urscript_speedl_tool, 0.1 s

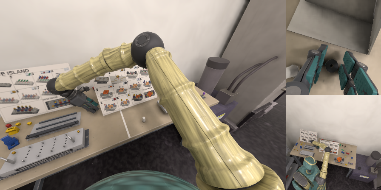R -332 472 453, 42 88 21, 46 -1 -89, 35. Base. Camera 502, 0 63 78, 100 0 0

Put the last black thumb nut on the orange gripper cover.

speedl(in_tool([0.000, 0.000, 0.000, 0.00, 0.00, 0.00]), a=5)
rq_move(254)
set_base([0.000, 0.000, 0.00])
